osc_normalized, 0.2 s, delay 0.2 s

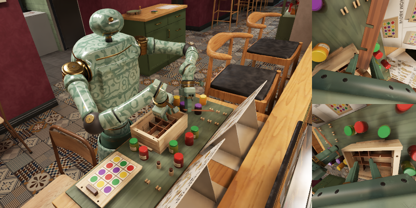R 497 -50 187, -9 40 -91, 3 -91 -41, 30. L 520 106 142, 23 -33 -92, 71 -59 39, 35. Base. Camera 1014 -724 813, -55 63 -55, 78 62 -7

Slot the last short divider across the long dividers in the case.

[0.062, 0.055, 0.062, 0.103, 0.001, 0.122, 0.45, -0.154, -0.173, 0.087, -0.139, -0.121, -0.136, 1.00, 0.000, 0.000, 0.000]
